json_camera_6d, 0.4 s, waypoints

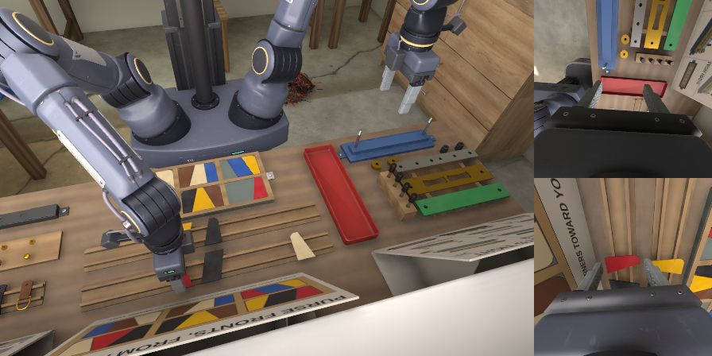R -183 185 681, -2 64 77, -26 -75 61, 75. L 282 -180 729, -2 64 77, 26 75 -61, 75. Camera 674, 2 -64 -77
{"right": {"position": [-0.183, 0.185, 0.681], "rotation": [-0.966, 0.182, -0.181, -0.256, -0.750, 0.610], "gripper": 0.075}, "left": {"position": [0.282, -0.180, 0.729], "rotation": [0.966, -0.184, 0.180, 0.256, 0.750, -0.609], "gripper": 0.075}}

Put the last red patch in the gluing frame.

{"right": {"position": [-0.182, 0.194, 0.690], "rotation": [-0.967, 0.182, -0.181, -0.255, -0.749, 0.611], "gripper": 0.075}, "left": {"position": [0.282, -0.180, 0.730], "rotation": [0.966, -0.184, 0.180, 0.257, 0.750, -0.610], "gripper": 0.075}}
